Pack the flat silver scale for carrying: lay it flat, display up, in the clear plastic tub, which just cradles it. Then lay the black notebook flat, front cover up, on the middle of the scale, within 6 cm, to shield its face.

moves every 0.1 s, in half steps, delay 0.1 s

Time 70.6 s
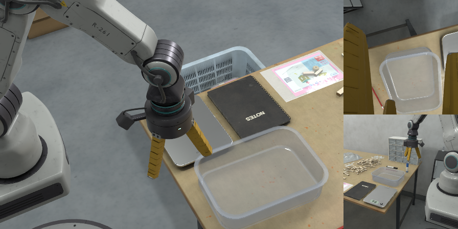C546 R486704419500600500459500591101e434603429

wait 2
R500502500e504496498
Re507490498
Re513486498
Re514484497
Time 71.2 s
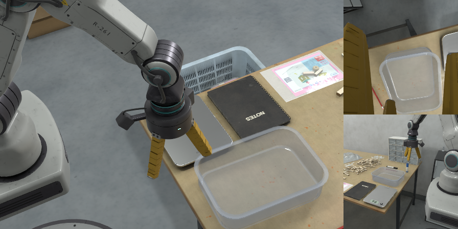C546 R486704419500600500459500591101e435602428

Re517482497
Re520478497
Re524476495
Re525476497
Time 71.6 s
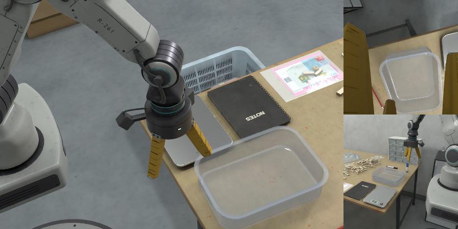C546 R486704419500600500459500591101e438598428

Re527476495
Re527476495
Re527478495
Re527480495
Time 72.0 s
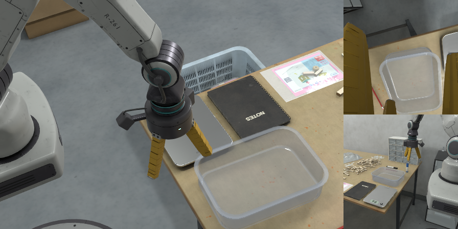C546 R486704419500600500459500591101e444592427

Re524482495
Re521484495
Re520486497
Re517488497
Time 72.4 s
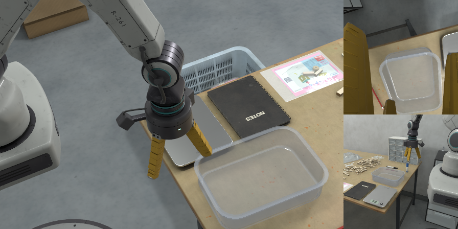C546 R486704419500600500459500591101e451587426

Re513490498
R500498500
hold
Re503496500
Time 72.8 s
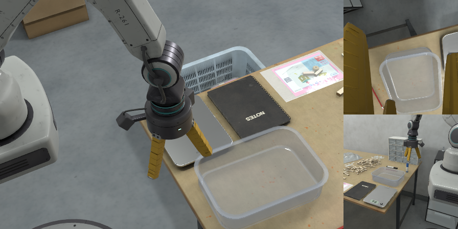C546 R486704419500600500459500591101e452586425

hold
hold
hold
hold
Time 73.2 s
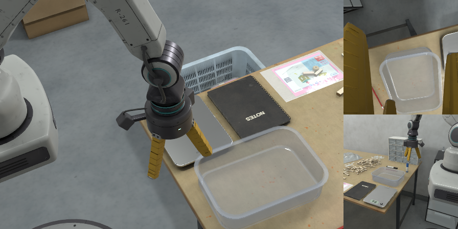C546 R486704419500600500459500591101e453586425

R516508524500518494500
R532518547500536489500
R544528567501548484500
R548530574504556482500
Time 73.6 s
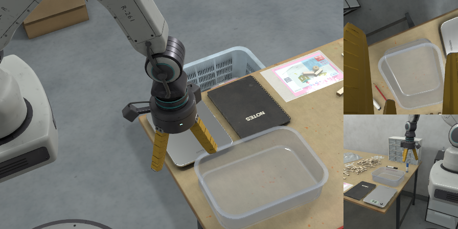C546 R490707425505600499475502597101e455587428

R550530575508560480500
R550528575512560481500
R548528577515558481500
R548528577518558481500
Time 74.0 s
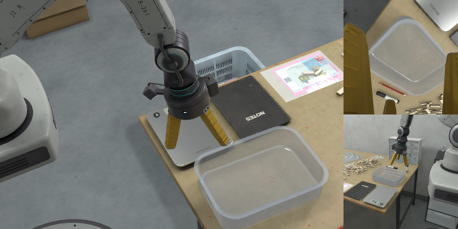C546 R501713441519598501519495598101e460593438

R547528575521558484500
R545528574524558487500
R545528571527556487500
R545526571529556487500
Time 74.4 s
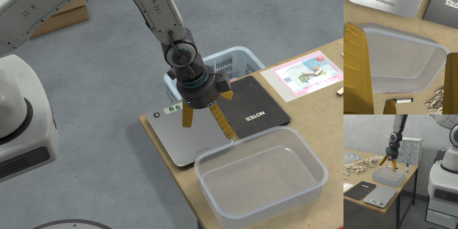C546 R511720457531595505557477579101e465600448

R543526571531556488500
R541526570532554489500
R541526567534552491500
R541528567535552492500
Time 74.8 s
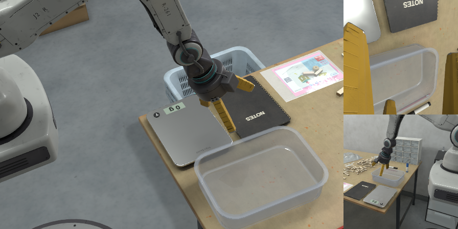C546 R521726472542590512580458542101e468609456

R540536566535550495500
R538548561537546496500
R531560549531538497500
R522568538524530498500
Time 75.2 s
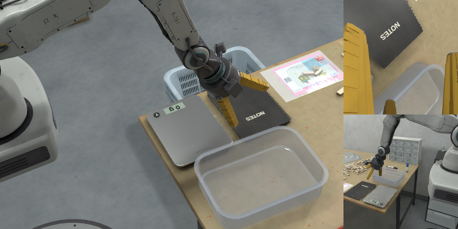C546 R529735485550585518586450499101e471621463

R518566528518522498500
R512554520513514498500
R504530510507508498500
R500510503
